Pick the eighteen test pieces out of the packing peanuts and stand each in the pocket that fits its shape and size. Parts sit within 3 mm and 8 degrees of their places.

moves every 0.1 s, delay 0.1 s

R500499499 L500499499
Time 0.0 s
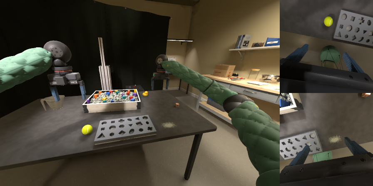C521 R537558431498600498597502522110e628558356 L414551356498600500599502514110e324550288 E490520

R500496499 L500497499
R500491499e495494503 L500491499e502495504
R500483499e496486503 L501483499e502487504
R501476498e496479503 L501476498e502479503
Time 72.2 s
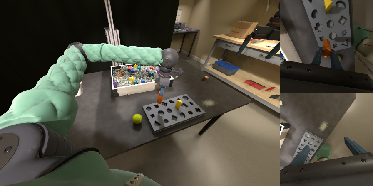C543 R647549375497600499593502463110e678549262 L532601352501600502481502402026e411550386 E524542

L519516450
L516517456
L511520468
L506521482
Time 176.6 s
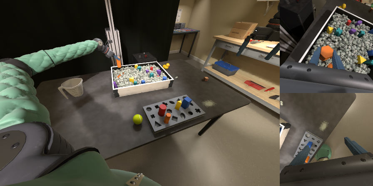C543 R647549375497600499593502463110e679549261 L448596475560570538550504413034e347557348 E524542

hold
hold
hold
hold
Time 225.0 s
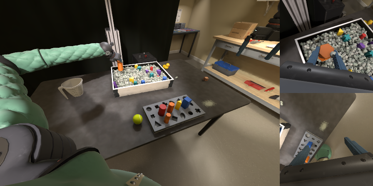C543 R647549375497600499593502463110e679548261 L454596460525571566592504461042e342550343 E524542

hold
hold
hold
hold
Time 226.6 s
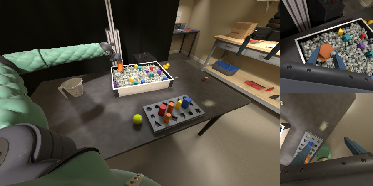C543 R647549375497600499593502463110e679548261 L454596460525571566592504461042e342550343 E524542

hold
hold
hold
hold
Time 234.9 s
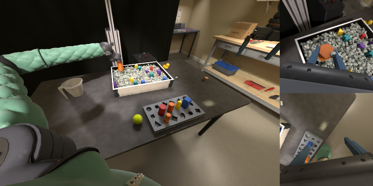C543 R647549375497600499593502463110e679548261 L454596460525571566592504461042e342550343 E524542

hold
hold
hold
hold
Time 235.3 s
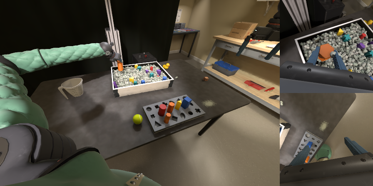C543 R647549375497600499593502463110e679548261 L454596460525571566592504461042e342550343 E524542

hold
hold
hold
hold
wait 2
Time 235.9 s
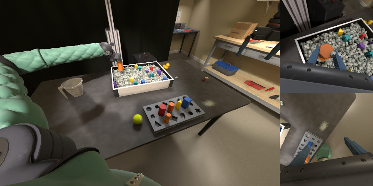C543 R647549375497600499593502463110e679548261 L454596460525571566592504461042e342550343 E524542

hold
hold
hold
hold
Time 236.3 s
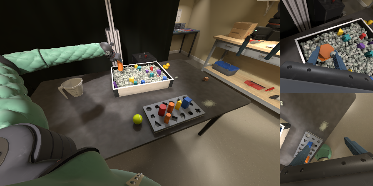C543 R647549375497600499593502463110e679548261 L454596460525571566592504461042e342550343 E524542

hold
hold
hold
hold
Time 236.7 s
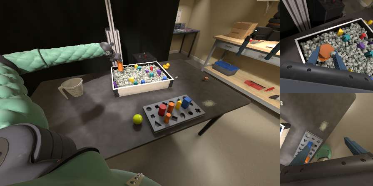C543 R647549375497600499593502463110e679548261 L454596460525571566592504461042e342550343 E524542

hold
hold
hold
L507498495
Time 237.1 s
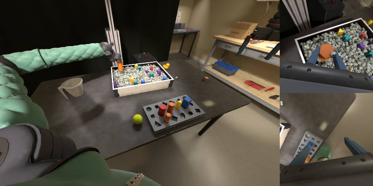C543 R647549375497600499593502463110e679548261 L454596460525571566592504461042e342550343 E524542

L515497490
L529496483500499500500e514496516
L539496478500498499500e518494520
L547496473501497500500e522494524
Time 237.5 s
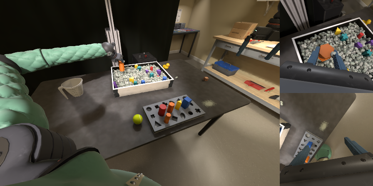C543 R647549375497600499593502463110e679549261 L459595457525571566592504461042e344550345 E524542

L546497473500495500500e526496527
L547497473500494500500e531494530
L549497472500493500500e536494533
L548498472500492500500e540496534
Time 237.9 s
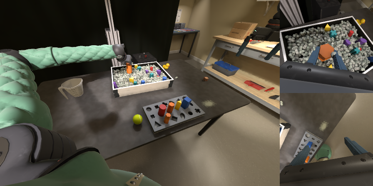C543 R647549375497600499593502463110e679549261 L479595446521571568595504468042e353548354 E524542

L549499472500491499500e544495535
L549500473500490499500e547494535
L547501473500491500500e551495534
L547499474501491500500e554496533
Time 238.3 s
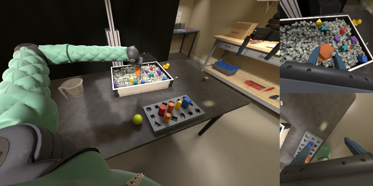C543 R647549375497600499593502463110e679548261 L499595435512570570598503480041e368545366 E524542

L548498474501490500500e560497533
L548501473500490500500e563499531
L548502472500491500500e565500528
L548502472500491500500e567501525
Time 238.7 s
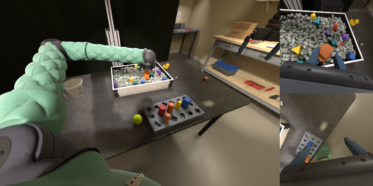C543 R647549375497600499593502463110e679549261 L518596424502570571600503494041e390543379 E524542

L548502473500490500500e568502522
L548503473500490500500e570502518
L547502474501491500500e570504514
L546501474500491500500e568506511
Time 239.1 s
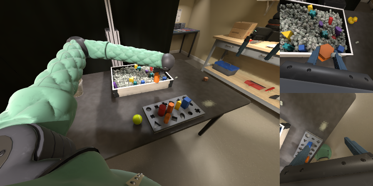C543 R647549375497600499593502463110e678548261 L538598413492570571600503508042e416542387 E524542

L545502474500491499500e566509508
L546504473500491499500e568499504
L545504474501491499500e572477497
L546502474501492500500e572459491
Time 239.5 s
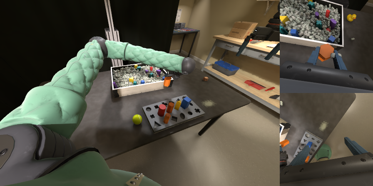C543 R646549375497600499593502463110e678549261 L558600402483570569598503521042e443543390 E524542

L545503474500494500500e569465487
L545505474499495500500e566473484
L544509475500496499500e561490485
L541511478500498499500e555506487
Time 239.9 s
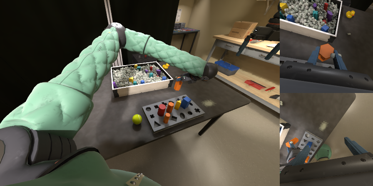C543 R646549375497600499593503463110e677548261 L577602392476570568595503531042e471526385 E524542

L534515481e545516490
L524518486
L513520491
L505520495
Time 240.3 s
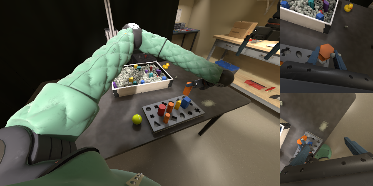C543 R646549375497600499593502463110e677548262 L592609384475570567594503533042e489529381 E524542

L501516498
L499509499
hold
hold
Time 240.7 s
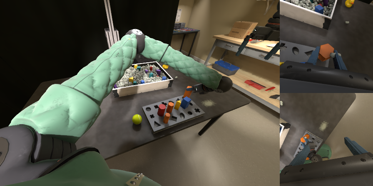C543 R646549375497600499593502463110e677548262 L594616383475570567594502533042e491534381 E524542

hold
hold
L498498500
L497499501
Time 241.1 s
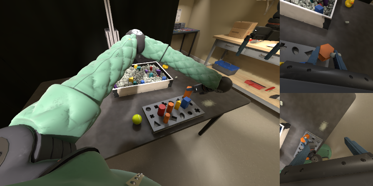C543 R646549375497600499593502463110e677548262 L594616383475570567594502533042e491534381 E524542

hold
L498498500500499500500
hold
L499498499
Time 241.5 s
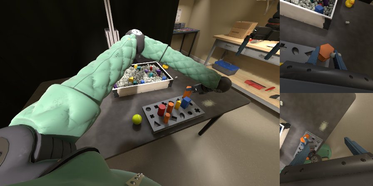C543 R646549375497600499593502463110e677548262 L593616383475570567594502533042e491534381 E524542

hold
hold
hold
hold
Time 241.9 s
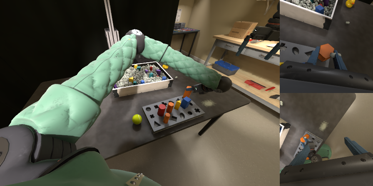C543 R646549375497600499593502463110e677548262 L593616383474570567594502534042e491534381 E524542

hold
hold
hold
hold
